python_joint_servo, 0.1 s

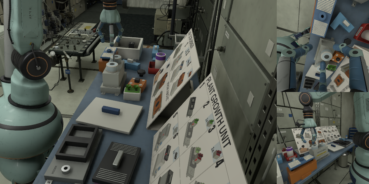R joints -12 -10 114 -3 65 62, 331 60 183, 0 -1 -100, 65 -76 1, 64, tips 0 -40 147, 35 20 146, -35 20 146. Torso joints 145. Base. Camera -132 -975 573, 45 74 -51, 87 -50 3
arm.servo_j([-0.202, -0.180, 1.987, -0.055, 1.143, 1.080])
arm.gripper.move(0.064)
arm.move_thumb(0.000, -0.040, 0.147)
arm.move_index(0.035, 0.020, 0.146)
arm.move_middle(-0.035, 0.020, 0.146)
torso.move(0.145)
base.move(0.000, 0.000, 0.000)

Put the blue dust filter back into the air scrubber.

arm.servo_j([-0.328, -0.094, 1.933, -0.071, 1.116, 1.095])
